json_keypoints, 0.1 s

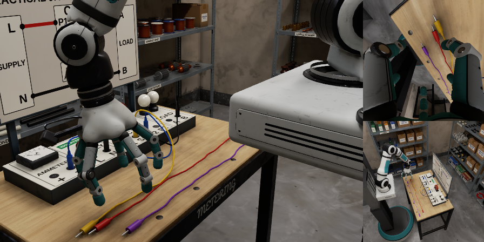R 346 282 919, -18 -13 -98, 23 -97 9, 123, tips 0 -70 147, 66 -21 147, 41 56 147, -41 56 147, -66 -21 147. Base. Camera -137 677 1267, 61 -71 -36, -76 -65 -1
{"arm": {"points": [367.3, 297.0, 1036.2, 329.4, 350.9, 913.0, 362.3, 212.3, 925.2], "thumb": [0.0, -69.7, 146.8], "index": [66.0, -21.4, 146.9], "middle": [40.6, 56.2, 146.9], "ring": [-40.6, 56.3, 147.1], "little": [-65.7, -21.4, 146.6]}, "base": [0.0, 0.0, 0.000]}

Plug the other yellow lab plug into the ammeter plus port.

{"arm": {"points": [358.9, 307.8, 1001.3, 327.3, 367.3, 878.9, 343.4, 225.6, 889.4], "thumb": [0.0, -69.8, 146.8], "index": [66.4, -21.5, 146.9], "middle": [40.2, 55.6, 146.8], "ring": [-40.2, 55.7, 147.0], "little": [-66.0, -21.5, 146.6]}}
